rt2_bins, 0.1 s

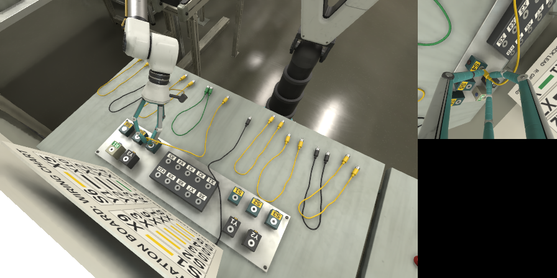R 587 -376 72, 62 0 -78, 78 0 62, 12, tips 0 -15 199, 7 8 198, -7 9 198. Base. Camera 772 -46 688, -40 -22 -89, -45 89 -2

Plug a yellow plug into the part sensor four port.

0 128 128 127 128 128 128 255 128 128 128 129 129 128 128 128 128 128 128 128
